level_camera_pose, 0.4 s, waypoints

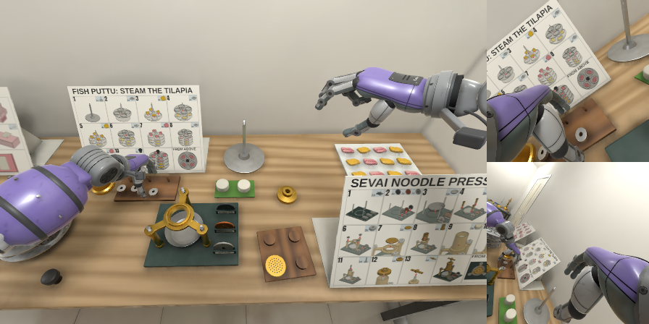R 183 258 351, -38 87 32, -66 -50 56, 60, tips 15 10 124, 24 85 125, 7 85 125, -10 40 66. L -296 542 405, 0 100 0, 0 0 -100, 76, tips 15 -2 124, 23 -92 126, 6 -93 125, -10 -40 66. Base. Head 0 48. Camera 621, 0 74 67, 100 0 0
R546565338462587532434450556060t500500500i500500500m500500500r500500500 L426635351500600500500500400076t500500500i500500500m500500500r500500500 B500500500 E500500

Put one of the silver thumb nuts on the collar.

R546565338462587532434450556059 L426642351500600500500500400057t500491500i500507499m500508500
